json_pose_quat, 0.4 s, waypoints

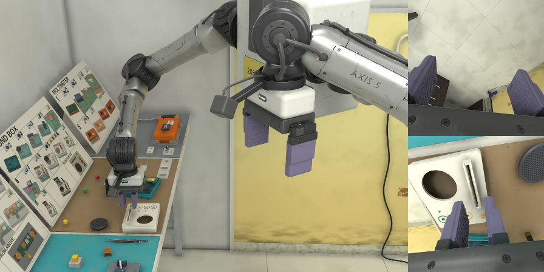R 402 -237 69, 0 0 -100, 88 -47 0, 24. L 368 441 532, 0 0 -100, 0 -100 0, 94. Base. Camera 737 947 847, -40 -81 -42, -89 46 -2
{"right": {"position": [0.402, -0.237, 0.069], "rotation": [0.002, 0.858, 0.513, -0.001], "gripper": 0.024}, "left": {"position": [0.368, 0.441, 0.532], "rotation": [0.001, -1.000, 0.000, 0.000], "gripper": 0.094}, "base": [0.000, 0.000, 0.000]}

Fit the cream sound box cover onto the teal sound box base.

{"right": {"position": [0.407, -0.228, 0.063], "rotation": [0.002, 0.857, 0.515, -0.001]}, "left": {"position": [0.367, 0.441, 0.531], "rotation": [0.000, -1.000, 0.000, 0.001]}}
